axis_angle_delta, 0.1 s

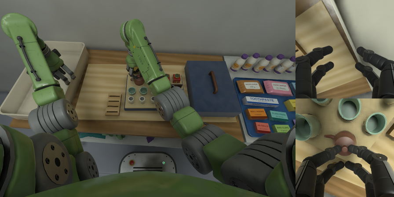R 561 59 97, 0 0 -100, -50 87 0, 11, tips 18 -13 147, 18 14 146, -18 7 145, -18 -9 145. L 487 399 160, 0 -1 -100, 51 86 -1, 46, tips 18 30 146, 18 -31 147, -18 -31 147, -18 31 147. Base. Head 0 62. Camera 98 2 682, 47 0 -88, 0 -100 0

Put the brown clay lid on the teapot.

right position: 0.0 -0.1 0.4; rotation: 0.07 -0.98 0.20 0.1; gripper: 1.6; thumb: 0.0 -0.3 0.0; index: 0.0 0.3 0.0; middle: 0.0 0.2 0.0; ring: 0.0 -0.2 0.0
left position: 0.0 0.0 0.0; gripper: 4.5; thumb: 0.0 0.0 0.0; index: 0.0 0.0 0.0; middle: 0.0 0.0 0.0; ring: 0.0 0.0 0.0
base: 0.0 0.0 0.0
